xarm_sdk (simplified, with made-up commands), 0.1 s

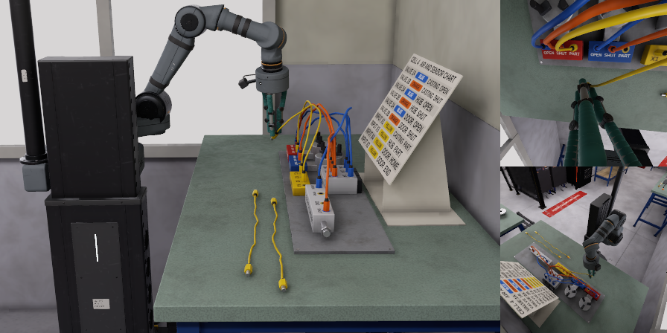R 164 -504 981, 18 -4 -98, -72 -68 -10, 18. Base. Camera -1739 -400 1444, 96 -1 -29, -2 -100 -1
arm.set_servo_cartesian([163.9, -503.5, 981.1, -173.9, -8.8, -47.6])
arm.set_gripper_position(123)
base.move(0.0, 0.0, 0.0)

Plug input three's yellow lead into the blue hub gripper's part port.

arm.set_servo_cartesian([143.9, -502.6, 983.9, -182.7, -7.6, -42.3])
arm.set_gripper_position(0)
